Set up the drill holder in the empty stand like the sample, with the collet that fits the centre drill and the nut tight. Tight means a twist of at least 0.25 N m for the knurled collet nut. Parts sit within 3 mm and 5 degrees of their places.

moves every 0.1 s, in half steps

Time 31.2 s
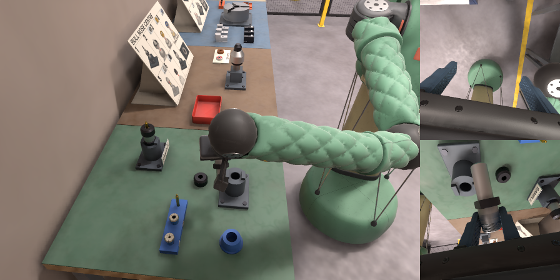C543 R503632378496584554400499493032e622627380 L666599347499600501407499537110e791568338

R511484506521490504500
R509486506523490504500
R509486506523490504500
R509488506521490504500
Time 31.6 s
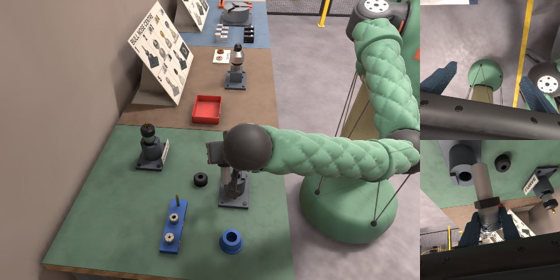C543 R505629379489574566401498485032e625632381 L666599347499600501407499537110e791568338

R511488506521490504500
R514488508523490502500
R511490506523490502500
R509490505521490504500
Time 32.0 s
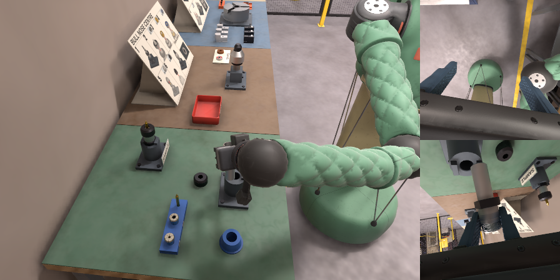C543 R507627379481562576403499477032e629638382 L667599347499600501407499537110e791568338

R509494506521490504500
R511494506521490504500
R513500506523490504500
R511502506521490504500
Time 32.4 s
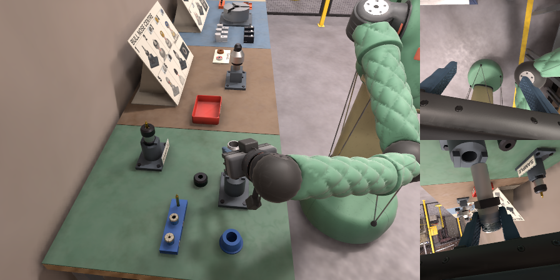C543 R510626380473548584405500469032e634646384 L667599347499600501407499537110e791568338

R509504506519492503500
R507504505515494503500
R507502505511494502500
R505502505508496501500
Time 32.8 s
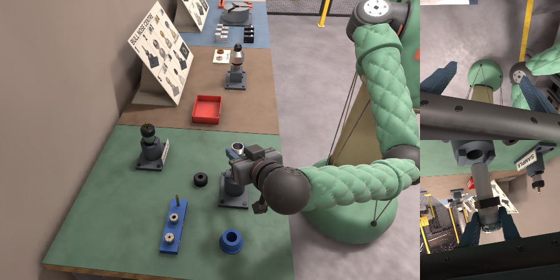C543 R512628380468537587407502464032e638653386 L666599347499600501407499537110e791568338

hold
R498496502502500500500
hold
hold
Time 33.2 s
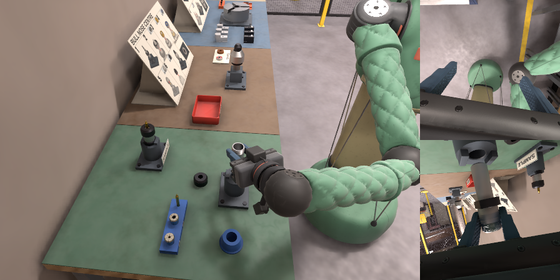C543 R512628380467535588407503464032e638654387 L667599347499600501407499537110e791568338

R500496502
hold
hold
R498498502
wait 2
R499496504
hold
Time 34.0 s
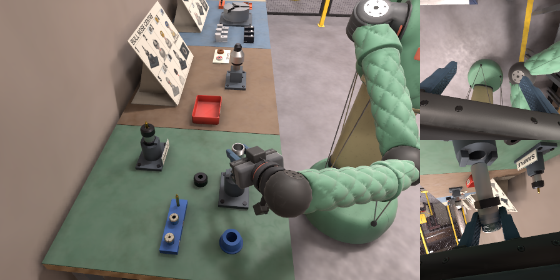C543 R512628380467535588407503464032e638654387 L666599347499600501407499537110e791568338

hold
R498498502
R498502502
R499504504
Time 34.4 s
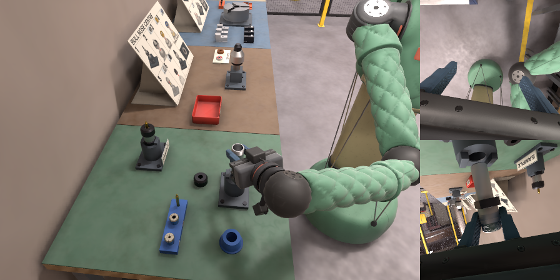C543 R512629380467535588407503464032e638654387 L667599347499600501407499537110e791568338

R499506504
R498506502
R498506502
R499504504
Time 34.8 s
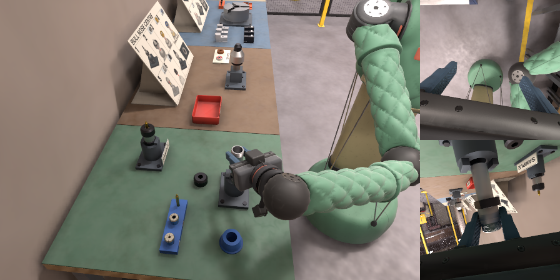C543 R512631380467535588407503464032e638655387 L667599347499600501407499537110e791568338

R497502505
hold
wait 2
R500498502
hold
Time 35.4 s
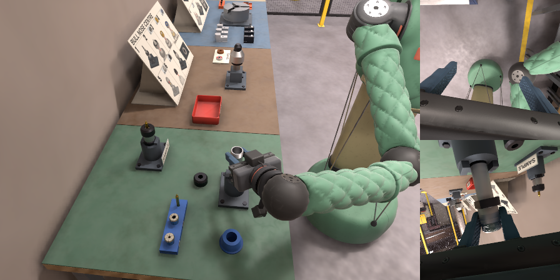C543 R512632380467535588407503464032e638655388 L667599347499600501407499537110e791568338

R500498502
R501500504
R501502504
R500502502
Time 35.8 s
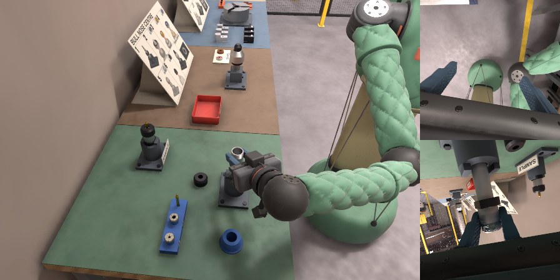C543 R512632381467535588407503464032e638656388 L667599347499600501407499537110e791568338

R498502502
R499502504
R499502504
R500500502
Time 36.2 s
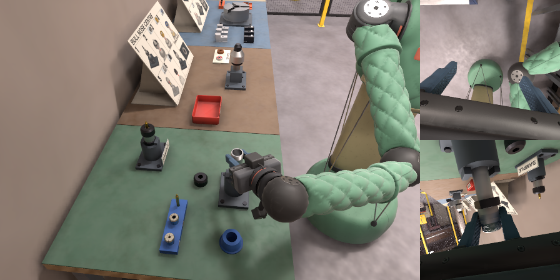C543 R512634381467535588407503464032e638656388 L666599347499600501407499537110e791568338

R500500502
hold
hold
R499496504502500500500
hold
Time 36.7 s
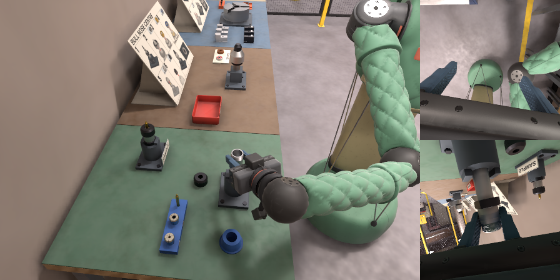C543 R512634381467535588407503464032e638657388 L667599347499600501407499537110e791568338

hold
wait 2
R498498502
R498502502
R501506504
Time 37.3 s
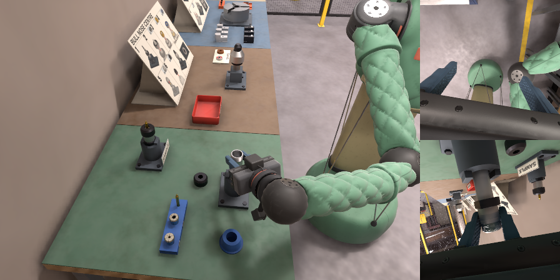C543 R512635380467535588407503464032e638657388 L667599347499600501407499537110e791568338

R501508504
R499510504
R499512504
R499512504
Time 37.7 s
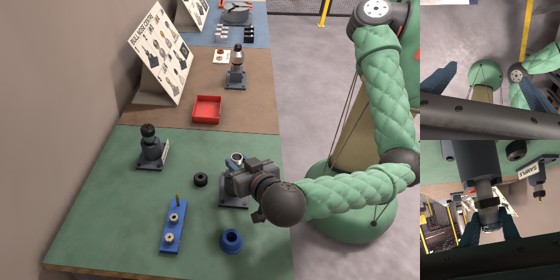C543 R512638381467535588407503464032e639658389 L667599347499600501407499537110e791568338

R499512504
R499512504
R498512502
R498512502
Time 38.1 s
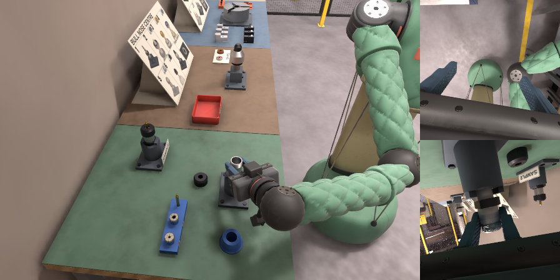C543 R512641380467535588407503464032e639660390 L667599347499600501407499537110e791568338

R500512502
R501510504
R498508502
R498504502
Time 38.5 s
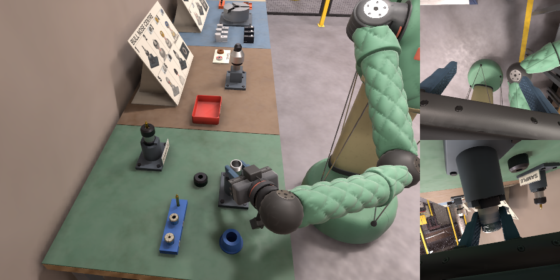C543 R512644380467535588407503464032e639661390 L667599347499600501407499537110e791568338

R501502504
R501500504
hold
R498500502500500500500
hold
R499502504500500500518
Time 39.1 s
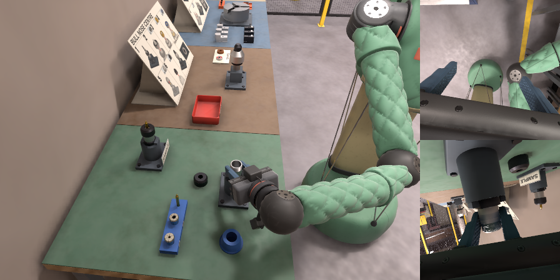C543 R512644381467535588407502464032e639661390 L667599347499600501407499537110e791568338

hold
R498498502
hold
hold
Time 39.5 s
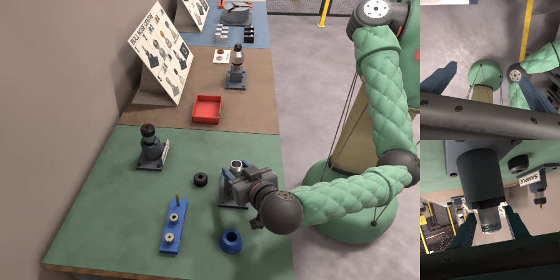C543 R512645380467535588407503464050e639661391 L666599347499600501407499537110e791568338

R501498504
hold
hold
R498496500
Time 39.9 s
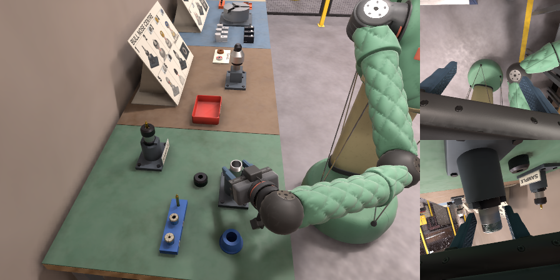C543 R512645381467535588407503464050e639661391 L667599347499600501407499537110e791568338

R501488494
R506480487
R509470480498500500500
R508464476496500499500
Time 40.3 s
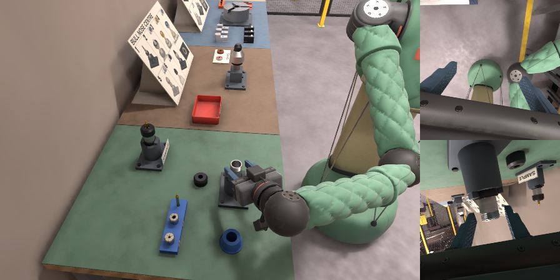C543 R513640377467535587407502464050e639659389 L667599347499600501407499537110e791568338

R504464479485500495500
R500472486476500490500
R499478492471500487500
R499484494469500487500
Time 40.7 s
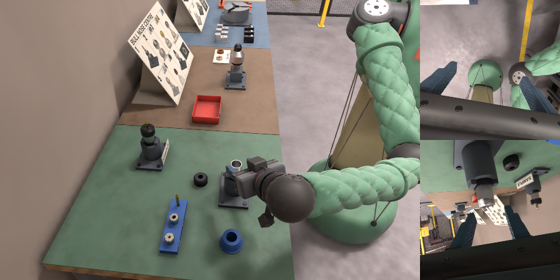C543 R513635373470552580407503463050e639649385 L667599347499600501407499537110e791568338

R499488494470500489500
R499490492470500489500
R499492492469500487500
R499492492469500487500
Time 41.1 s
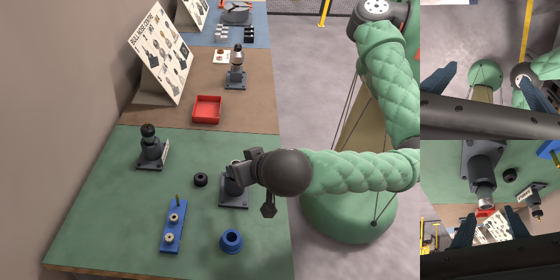C543 R513634371476571566407503463050e639639381 L667599347499600501407499537110e791568338

R499492492469500487500
R496492491469500487500
R496492491472500489500
R497492492472498489500
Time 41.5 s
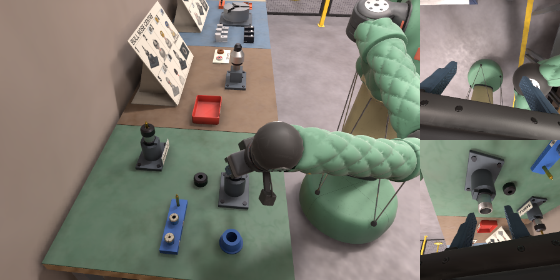C543 R513633369483585549407503462050e638630379 L667599347499600501407499537110e791568338

R497494492469498487500
R495494493469500487500
R495494493470500489500
R495494493470500489500
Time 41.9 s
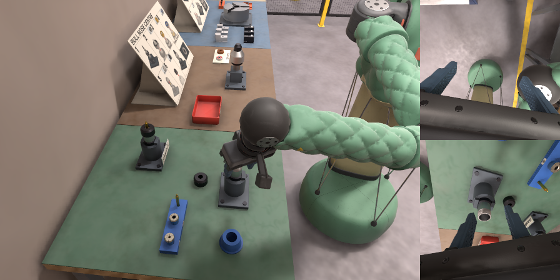C543 R512633366491596528408503461050e637621377 L667599347499600501407499537110e791568338

R495494493472500489500
R493494493472500489500
R493496495472500489500
R493496497476500490500
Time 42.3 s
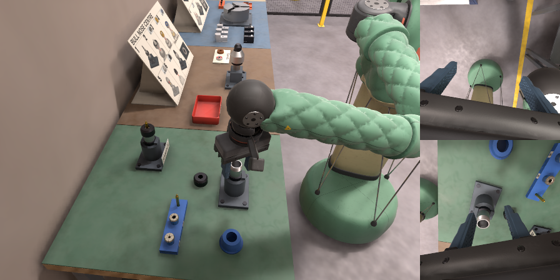C543 R511633364499600508408502460050e634614376 L667599347499600501407499537110e791568338

R496498499480500491500
R496498501487500494500
R498498500493500497500
R498498502
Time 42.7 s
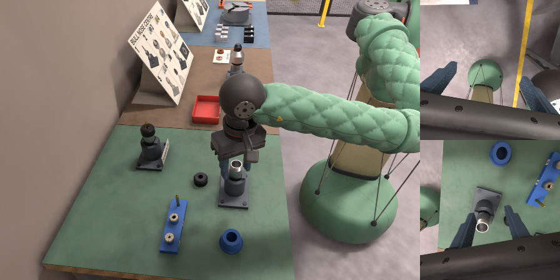C543 R511633364503600500408502460050e633611376 L667599347499600501407499537110e791568338

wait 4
R499498504
hold
hold
R486502499
R473504495
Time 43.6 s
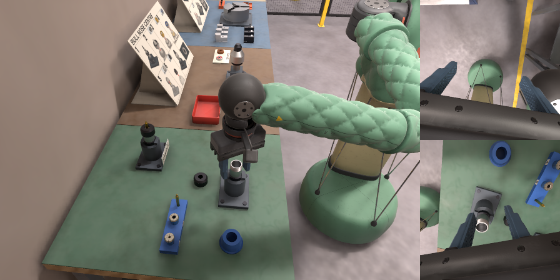C543 R509633364502600500408502460050e632611376 L667599347499600501407499537110e791568338

R460510491
R451514488
R445518485
R438522485498500500497
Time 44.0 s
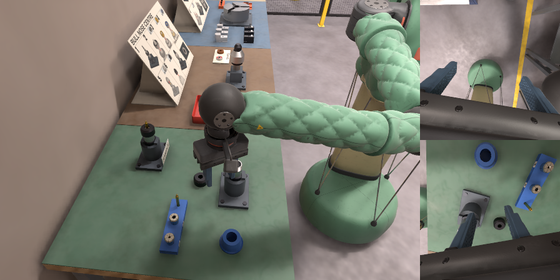C543 R499637360503600500408503460050e622610377 L666599347499600501407499537110e791568338

R438526485
R442530484
R442534484
R442536484
